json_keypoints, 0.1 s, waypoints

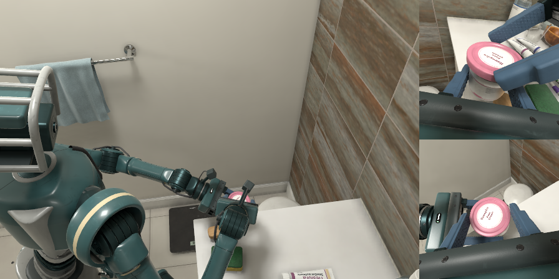R 388 -345 134, 66 39 -65, 44 -89 -9, 70. L 392 -344 80, 30 -88 -36, -95 -32 0, 62. Camera -91 -682 1002, 52 47 -71, 63 -78 -6
{"right": {"points": [309.3, -391.2, 211.6, 368.1, -304.7, 137.6, 407.7, -385.0, 129.8]}, "left": {"points": [356.5, -237.5, 123.2, 353.6, -356.6, 80.0, 431.0, -330.4, 79.9]}}

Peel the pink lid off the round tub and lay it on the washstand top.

{"right": {"points": [309.7, -394.2, 224.0, 376.3, -311.5, 155.6, 401.1, -384.2, 137.4]}, "left": {"points": [356.0, -236.8, 123.4, 358.8, -354.5, 80.9, 426.0, -331.6, 81.2]}}
